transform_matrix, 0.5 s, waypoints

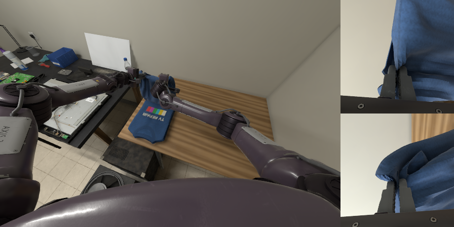R 734 -34 327, 88 -23 -43, -40 17 -90, 6. L 797 111 326, 71 -57 -41, -39 17 -90, 4. Base. Head -5 54. Camera 132 -5 800, 58 -5 -81, -9 -100 0
right matrix: -0.277 -0.396 0.876 0.734 -0.959 0.166 -0.228 -0.034 -0.056 -0.903 -0.426 0.327; gripper: 0.006
left matrix: -0.583 -0.393 0.711 0.797 -0.806 0.169 -0.567 0.111 0.103 -0.904 -0.415 0.326; gripper: 0.004
base: 0.000 0.000 0.000
head: -0.088 0.943

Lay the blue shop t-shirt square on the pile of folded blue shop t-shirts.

right matrix: -0.276 -0.464 0.842 0.595 -0.959 0.194 -0.207 0.024 -0.068 -0.864 -0.498 0.203; gripper: 0.005
left matrix: -0.568 -0.456 0.685 0.656 -0.815 0.195 -0.546 0.170 0.115 -0.868 -0.482 0.203; gripper: 0.000
